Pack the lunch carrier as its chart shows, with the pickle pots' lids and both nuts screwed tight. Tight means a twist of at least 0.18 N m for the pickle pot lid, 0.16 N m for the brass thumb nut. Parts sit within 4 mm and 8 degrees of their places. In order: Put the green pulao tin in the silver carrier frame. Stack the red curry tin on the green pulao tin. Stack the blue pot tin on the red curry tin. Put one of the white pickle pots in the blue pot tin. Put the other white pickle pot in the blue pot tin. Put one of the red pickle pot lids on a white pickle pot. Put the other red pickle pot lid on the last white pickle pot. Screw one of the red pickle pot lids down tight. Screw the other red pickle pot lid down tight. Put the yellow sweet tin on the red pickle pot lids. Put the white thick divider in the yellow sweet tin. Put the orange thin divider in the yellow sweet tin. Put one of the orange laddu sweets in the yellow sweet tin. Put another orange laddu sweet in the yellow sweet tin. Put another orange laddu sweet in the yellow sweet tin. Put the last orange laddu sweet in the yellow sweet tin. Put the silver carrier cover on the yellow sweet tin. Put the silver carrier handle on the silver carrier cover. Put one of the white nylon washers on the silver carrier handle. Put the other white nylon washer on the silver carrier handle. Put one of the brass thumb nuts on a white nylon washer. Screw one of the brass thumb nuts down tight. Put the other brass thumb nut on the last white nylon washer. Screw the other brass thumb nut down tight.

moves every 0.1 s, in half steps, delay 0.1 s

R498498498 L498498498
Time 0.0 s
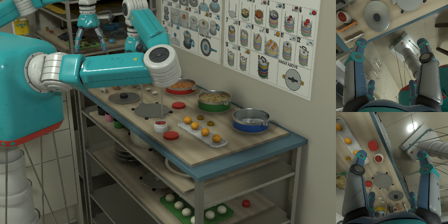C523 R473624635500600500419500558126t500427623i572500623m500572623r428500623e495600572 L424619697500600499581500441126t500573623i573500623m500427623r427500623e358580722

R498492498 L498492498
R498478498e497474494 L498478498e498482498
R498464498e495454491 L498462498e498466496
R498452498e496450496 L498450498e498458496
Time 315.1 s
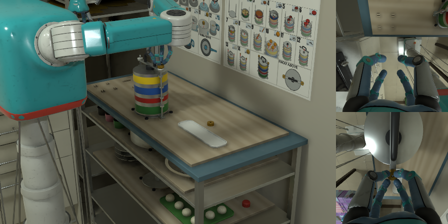C523 R490624669500600500600500501016t500485624i514500623m500515623r486500623e505579598 L409611733500600500597500476038t500526623i526500623m500474623r475500623e338553749

R500496500502380500500
R498498498500390500500
R498506498500432500500
R498512498500484500500
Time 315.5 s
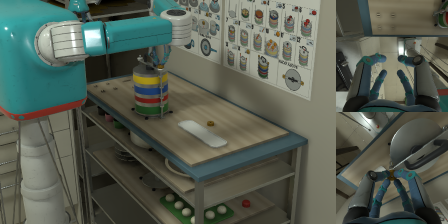C523 R490625670500600500573500569015t500485624i514500623m500514623r486500623e505579598 L409611733500600500597500476038t500526623i526500623m500474623r475500623e338553749

R498510498500546500500
R498510498498594500500
R498510498498614502500
R498510498500620502500e500516500
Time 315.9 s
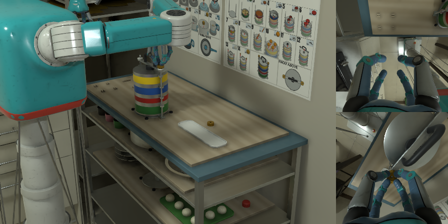C523 R490625670500600501598500519015t500485624i514500623m500514623r486500623e505579598 L409611733500600500597500476038t500526623i526500623m500474623r475500623e338553749

R496510498500622502500
R496510498498622502500r499500501
R496510498498620502500
R496510498500620502500r498500501
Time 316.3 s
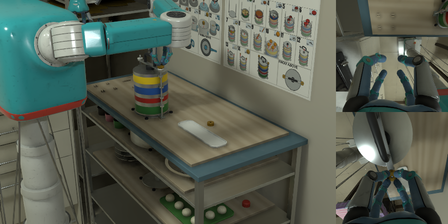C523 R491625670500600500576500435015t500485624i514500623m500514623r487500622e505580599 L409611733500600500597500476038t500526623i526500623m500474623r475500623e338553749

R496510498500620502500
R496510498500620500500
R496508498500622500500m500502502r497500502
R496508498500622502500r496500502
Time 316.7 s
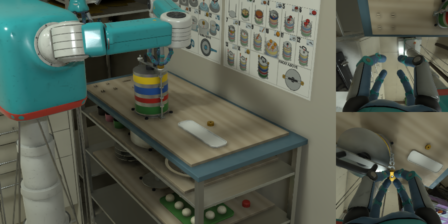C523 R491625670500600500496500400014t500485624i514500623m500513622r488500622e505581598 L409611733500600500597500476038t500526623i526500623m500474623r475500623e338553749

R496508498500622502500
R496508500500620500500r495500502
R496508500500620500500m500504502
R496508500500620500500t500501499m500505503r495500503
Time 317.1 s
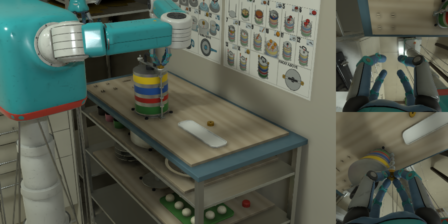C523 R491625669500600501419500441013t500485624i514500623m500512622r487500622e505581598 L409611733500600500597500476038t500526623i526500623m500474623r475500623e338553749

R496508500498622502500r494500503
R496508500498622502500m500506503
R496510500498620500500r494500503
R496510500500622500500m500507503
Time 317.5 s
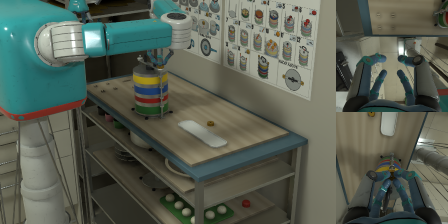C523 R490625670500600500404500526011t500486623i514500623m500511622r487500622e505582598 L409611733500600500597500476038t500526623i526500623m500474623r475500623e338553749

R496510500500620500500m500508503r493500503
R498510498498614502500
R498510498498572502500m500509504r493500504
R498510498498526502500m500509504
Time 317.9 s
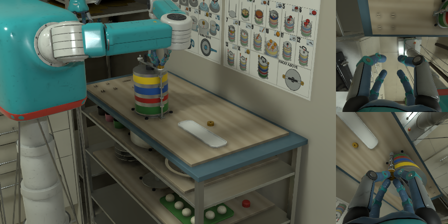C523 R490625670500600501446499584012t500486623i514500623m500512622r487500622e505582598 L409611733500600500597500476038t500526623i526500623m500474623r475500623e338553749

Rm500510504r493500504
Rm500503501
R498508498m500496498
R498500498r492500504
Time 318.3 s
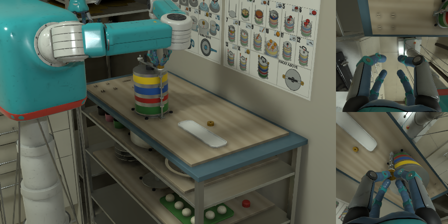C523 R490625670500600501448499585019t500486623i514500623m500519625r487500623e505582598 L409611733500600500597500476038t500526623i526500623m500474623r475500623e338553749

R498494498498494500500
R500492498498454500500e498504504
R500494498500408500500m500499499
R498498498500386502500m500499499r503500498
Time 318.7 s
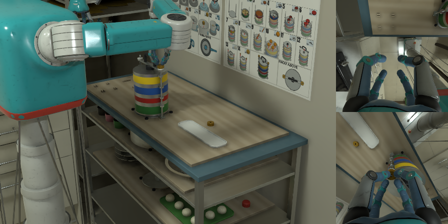C523 R490625670500600500421500562015t500486623i514500623m500515624r480500626e504582599 L409611734500600500597500476038t500526623i526500623m500474623r475500623e338552749

R498498498500382500500r505500497
R498494500502384500500r506500497
R498496500500382500500
R498496500500380500500
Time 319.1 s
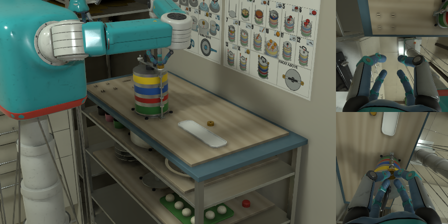C523 R490625670500600500403500477014t500486623i514500623m500514623r485500623e504581599 L409611733500600500597500476038t500526623i526500623m500474623r475500623e338552749

R498496500500380500500
R500496498502382500500
R500496498502384500500
R498496498500382500500
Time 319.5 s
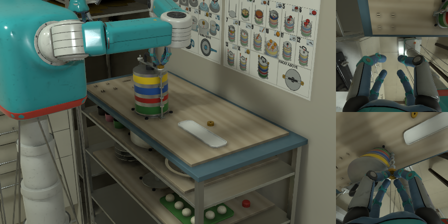C523 R490625670499600500457500410014t500486623i514500623m500514623r486500623e505580598 L409611733500600500597500476038t500526623i526500623m500474623r475500623e338552749

R498496500500382500500e500502500
R498496500500382500500
R498496498500382500500
R498496498502380500500
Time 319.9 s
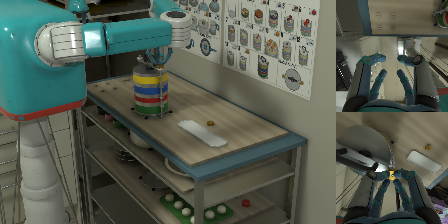C523 R490625670500600500544500410014t500486623i514500623m500514623r486500623e505580599 L409611733500600500597500476038t500526623i526500623m500474623r475500623e338553748

R498498498502380500500
R498498500500382500500
R498496500500382500500
R498496500500380500500
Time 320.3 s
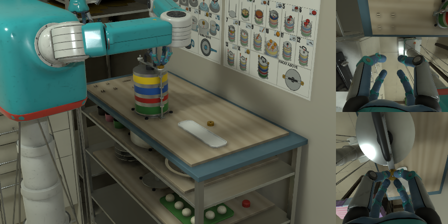C523 R490625670500600500598500479014t500486623i514500623m500514623r486500623e505580598 L409611734500600500597500476038t500526623i526500623m500474623r475500623e338553749

R500496498502382500500
R500496498502382500500
R498498498500390500500
R498504500500432500500
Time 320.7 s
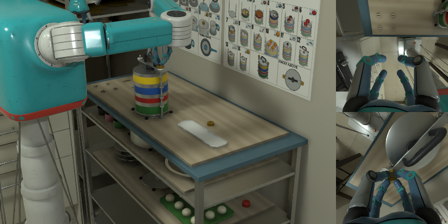C523 R490625669500600500579500561014t500486623i514500623m500514623r486500623e505580598 L409611733500600500597500476038t500526623i526500623m500474623r475500623e338553749

R498512500500484500500
R498510498500546500500
R498510498498594500500
R498510500498616502500m500500501e498516504
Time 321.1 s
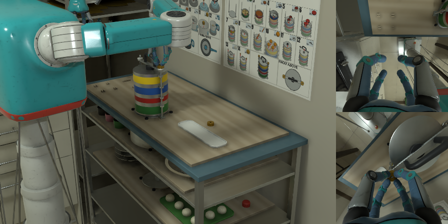C523 R490626670500600501591500541014t500486623i514500623m500514622r486500622e505580598 L409611733500600500597500476038t500526623i526500623m500474623r475500623e338553749

R498508498500622502500
R498508498500620500500
R496510498498620500500m500501501r499500501
R496508498500620502500m500502502r498500502
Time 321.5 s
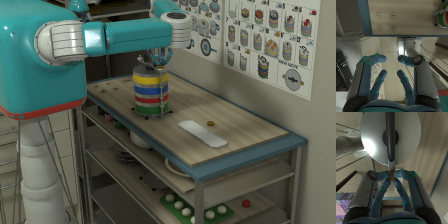C523 R490626670501600500588500453014t500486623i514500623m500513622r487500622e504581599 L409611733500600500597500476038t500526623i526500623m500474623r475500623e338552749

R496508498500620502500
R496510498500620502500
R496510498500622500500r497500502
R496510498500622500500
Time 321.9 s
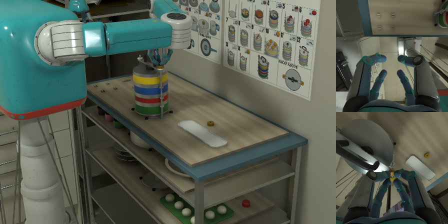C523 R491625670500600501519501402013t500486623i514500623m500513623r487500623e505582598 L409611733500600500597500476038t500526623i526500623m500474623r475500623e338552749

R494510497500622502500
R494510497500620502500m500503502r496500502
R494510497498622502500
R494510497498620502500
